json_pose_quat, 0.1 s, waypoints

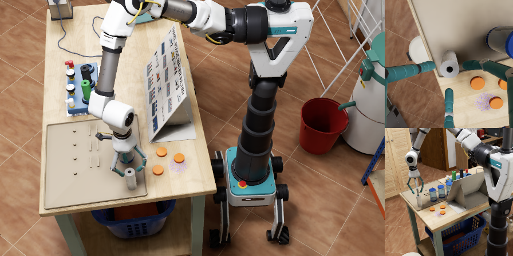R 366 -545 993, 0 0 -100, -76 65 0, 51, tips 0 -32 199, 28 16 199, -28 16 199. Base. Camera 1321 -378 2414, -62 4 -78, 5 100 1
{"arm": {"position": [0.366, -0.545, 0.993], "rotation": [0.002, -0.420, 0.908, 0.001], "gripper": 0.051, "thumb": [0.000, -0.032, 0.199], "index": [0.028, 0.016, 0.199], "middle": [-0.028, 0.016, 0.199]}, "base": [0.000, 0.000, 0.000]}

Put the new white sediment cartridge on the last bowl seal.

{"arm": {"position": [0.364, -0.546, 0.963], "gripper": 0.050, "middle": [-0.027, 0.015, 0.199]}}
